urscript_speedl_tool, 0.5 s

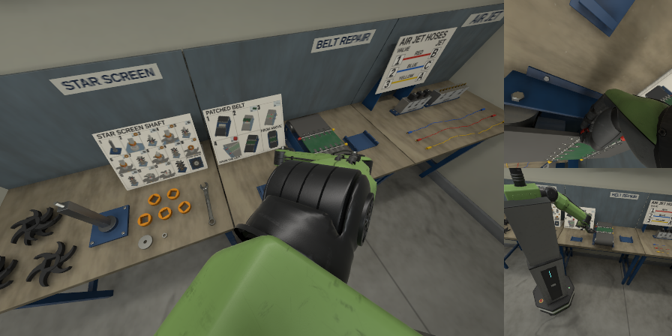R 291 682 530, 93 6 36, -21 90 38, 4, tips 15 35 124, 22 54 125, 6 55 125, -10 43 56. Base. Head -56 56. Camera 788, 0 83 56, 100 0 0

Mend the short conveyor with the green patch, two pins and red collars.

speedl(in_tool([-0.001, -0.002, 0.008, 0.01, -0.01, 0.02]), a=5)
rq_move(255)
set_thumb([0.000, 0.000, 0.000])
set_index([0.000, 0.000, 0.000])
set_middle([0.000, 0.000, 0.000])
set_ring([0.000, 0.000, 0.000])
set_base([0.000, 0.000, 0.000])
set_head([0.00, 0.00])
